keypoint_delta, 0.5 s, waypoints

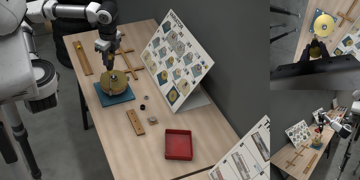R -84 888 1025, 0 100 0, 56 0 83, 31. Base. Camera 1982, 2 72 70, 100 -3 0

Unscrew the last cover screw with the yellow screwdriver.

R505502499509500547492500454
